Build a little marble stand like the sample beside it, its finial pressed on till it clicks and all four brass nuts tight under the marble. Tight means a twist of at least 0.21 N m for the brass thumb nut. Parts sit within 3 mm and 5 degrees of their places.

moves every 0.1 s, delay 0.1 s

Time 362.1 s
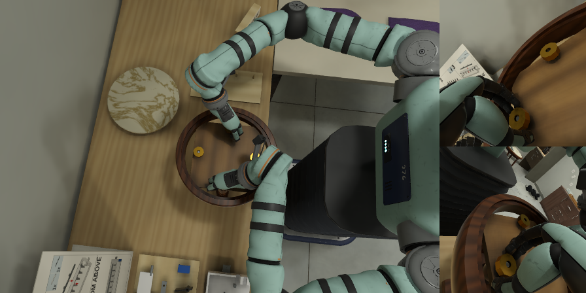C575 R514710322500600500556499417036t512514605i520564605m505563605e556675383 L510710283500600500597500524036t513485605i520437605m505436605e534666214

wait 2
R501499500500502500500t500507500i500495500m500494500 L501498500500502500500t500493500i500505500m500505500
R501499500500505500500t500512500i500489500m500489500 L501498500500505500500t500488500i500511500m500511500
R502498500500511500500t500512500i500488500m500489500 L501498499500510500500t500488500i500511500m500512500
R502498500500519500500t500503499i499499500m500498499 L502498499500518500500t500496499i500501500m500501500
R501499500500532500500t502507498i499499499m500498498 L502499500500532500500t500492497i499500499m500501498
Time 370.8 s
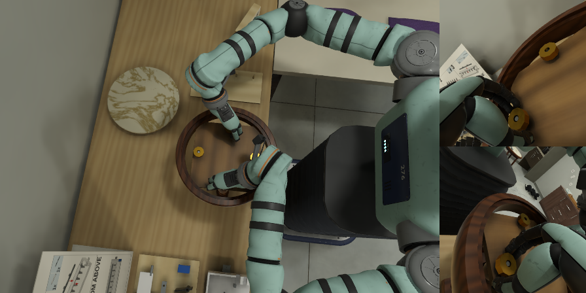C575 R514710322500600499556499417036t512515604i520563606m505564605e556674384 L510710283500600500597500524036t513486605i520437605m506437605e533664214

hold
R501499500500501500500t500506500i500494500m500494500 L501499500500502500500t500494500i500505500m500505500
R501498500500504500500t500511500i500488500m500489500 L501499500500504500500t500488500i500510500m500511500
R502498499501511500500t500512500i500488500m500488500 L501498499500510500500t500488500i500511500m500512500
R502499499501519500500t501503499i499498499m500499499 L501498499500519500500t500498499i499500500m500501500e507520485
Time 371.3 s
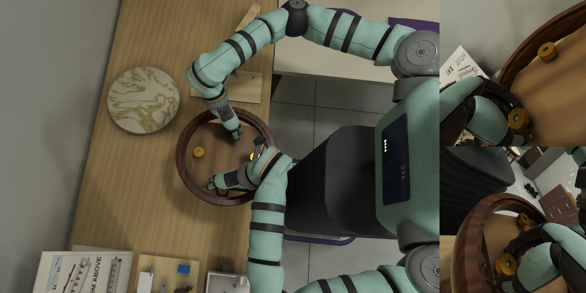C575 R514710322500600499553500415026t512520605i520558606m505559605e556674384 L510710283500600500598500521028t513481605i520441605m506441605e534665213

R501499500500532500500t502508497i499498498m500500498 L502499500500532500500t500495498i499499499m499501498
R501499501500544500500t503514496i498496498m500498498 L502499500500544500500t500490497i499501499m499503498
R501499501499550500500i499494498m500496498 L501499499500550500500t500488497i500504499m500505498
R501498500499551500500i499492498m500495498e519499522 L500498499501551500500m500505498
R501498500499550500500m499494498 L500499499501551500500t499488497i500506499m500507498
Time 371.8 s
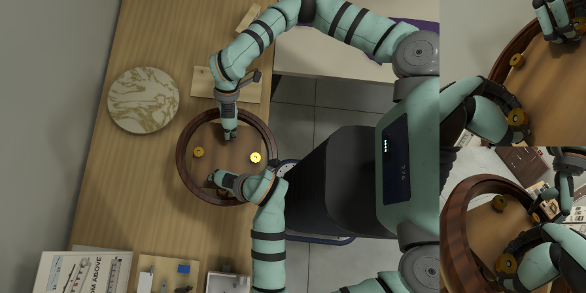C575 R514710322500600501489501401022t512523604i520557605m506557605e565675396 L511710283501600499590499456022t514477604i520443605m505442605e540676199

R501499500499550500500 L500499500501551500500
R501498500500550501500 L500498500501550500500m500507498
R501498500500551501500 L500498500501550500500e497508511
R501499500500551500500 L500499501501551499500
R501499500500551500500 L501499501501551499500
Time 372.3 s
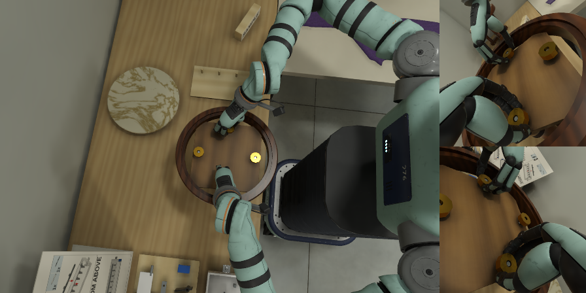C575 R514710322500600500412500453021t512523604i521557605m505556604e567670400 L510710283500600499515499401021t514477604i520444605m505443605e543680196

R501498500500551500500 L501499502500551500500
R501498500501547501500m501496499 L501499502500547500500
R500498500502528501500 L501498502500529499500t498487496
R500498500501510500500
R501498501501502500500 L502498502500502500500
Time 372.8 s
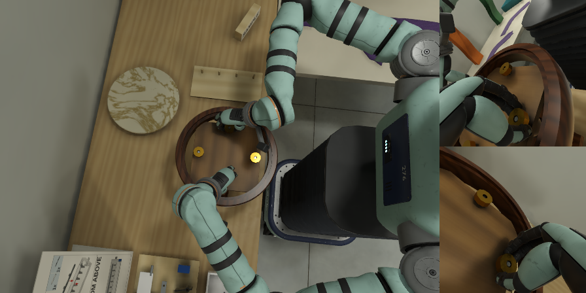C575 R514710322500600499406500533021t511522604i521556605m505556604e556663387 L510710283500600500437500423021t514478604i520445605m505444605e537678210

hold
Rt503511497i498494498m500497499 L502498502
Rt503507499i499496500m500498500 Lt497490498i499502500m500504499
R501498500500499500500t501502500i500499500m500499500 L502498502499499500500t499497500i500501500m500501500
R502498500500496500500t500499500i501500500m500501500 L502498502499496500500t500501500i500499500m500499500
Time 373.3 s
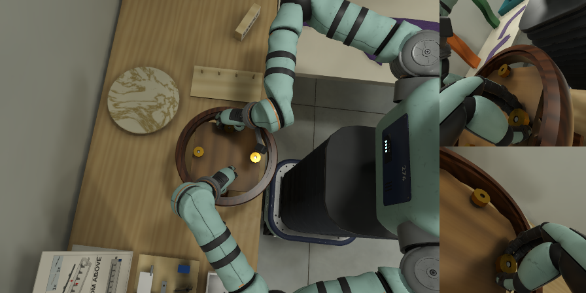C575 R514710322500600500406500535022t511522604i521557606m506557605e556662386 L510710283500600500436500424022t514479605i520445605m505444605e537678210

R502499501500487500500t500499500i500501500 L502499502500487500500i500498500m500498500
R501499500500477500500t500498500i500502500m500502500 L501499501500477500500t500501500i500497500m500498500
R501499500500465500500t500498500i500503500m500503500 L501499500500465500500t500501500i500497500m500497500
R501499500499455500500t500495500i500505500m500506500 L501499499500455500500t500504500i500495500m500495500
R501499501499451500500t500495500m500504500 L501498500501451500500t499504499i500495500m500495500e512503474
